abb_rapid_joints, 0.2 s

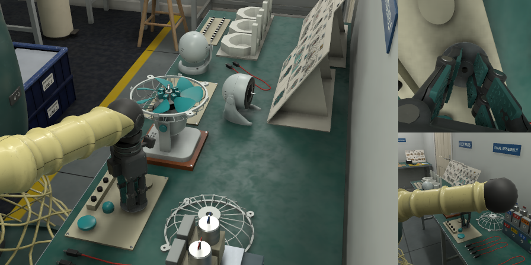R joints 112 52 60 130 92 72 29, 560 -184 30, 0 0 -100, 70 -71 0, 19. Torso joints 533. Base. Camera 858 -1042 844, -13 81 -57, 99 15 -1
MoveAbsJ [111.9,52.1,60.2,129.8,92.4,72.3,29.0], vmax, fine, tool0;
g_MoveTo 19.0;
Set_torso [532.6];
Set_base [0.0,0.0,0.0];

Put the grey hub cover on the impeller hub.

MoveAbsJ [112.2,52.3,60.3,129.8,92.7,72.5,28.9], vmax, fine, tool0;
g_MoveTo 9.9;
